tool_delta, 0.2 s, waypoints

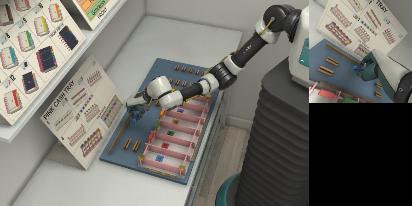R -105 1148 1093, -2 100 1, -93 -2 38, 0, tips 15 36 124, 16 57 125, 7 45 63, -10 42 57, -22 41 51. Base. Camera 1261, -2 70 71, 100 2 0

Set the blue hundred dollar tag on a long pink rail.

R542469500500500500499t501510497i502489496m500500500r499500500l500500500 B500500500
